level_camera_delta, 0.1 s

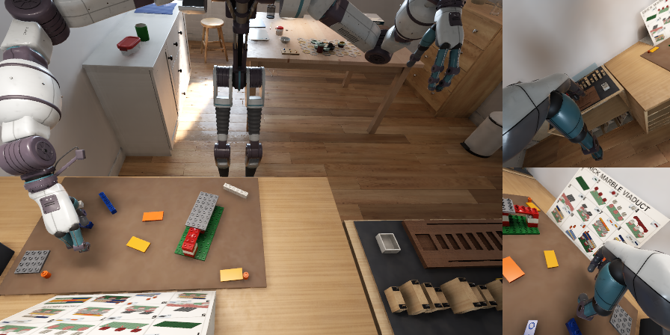R -430 669 320, 6 100 0, 44 -2 -90, 37, tips 22 19 141, 23 98 143, 9 54 93. L 552 336 721, 0 100 0, -6 0 100, 119, tips 21 13 152, 30 -130 154, 6 -130 154. Base. Camera 748, 4 74 67, 100 -6 0

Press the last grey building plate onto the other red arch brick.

R450508482499516501499t500500500i500500499m500500500 L500501500500500500500 B500500500
